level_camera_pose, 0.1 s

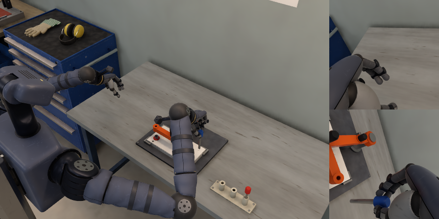R 127 934 925, 40 91 -9, 22 0 98, 14, tips 15 31 124, 24 60 126, 6 61 125, -10 43 56, -22 42 51. L -239 988 1268, 45 89 -6, -13 0 -99, 42, tips 15 -18 124, 23 -75 125, 6 -76 125, -10 -40 66, -21 -39 60. Base. Camera 1172, -1 66 75, 100 1 0
R532734481540591491522500598014t500500500i500500500m500500500r500500500l500500500 L440747567545589494487500401042t500500500i500500500m500500500r500500500l500500500 B500500500

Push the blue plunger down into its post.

R525734489539592493516501599000t502516495i498491497m500493497 Lt500501500m499500500r500500499l501500500
